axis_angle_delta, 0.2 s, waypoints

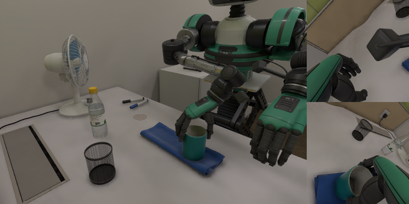R 508 125 90, 1 0 -100, 77 -64 0, 77, tips 15 6 125, 22 99 126, 4 96 126, -12 91 122, -28 93 108. L 534 331 160, 0 0 -100, -100 9 0, 42, tips 15 -18 124, 21 -75 125, 4 -75 125, -13 -75 122, -27 -78 109. Camera 957 419 441, -61 -68 -39, -73 68 -3

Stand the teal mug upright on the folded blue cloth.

right position: -0.1 0.0 1.2; rotation: 0.35 -0.52 0.78 0.6; gripper: 7.7; thumb: 0.0 0.0 0.0; index: 0.0 0.1 0.0; middle: 0.0 0.3 0.0; ring: 0.0 0.4 0.0; little: 0.0 0.3 -0.1
left position: 0.0 -0.1 0.0; rotation: 0.91 0.14 -0.38 0.2; gripper: 4.3; thumb: 0.0 0.0 0.0; index: 0.0 0.0 0.0; middle: 0.0 0.0 -0.1; ring: 0.0 0.0 0.0; little: -0.1 0.0 0.0
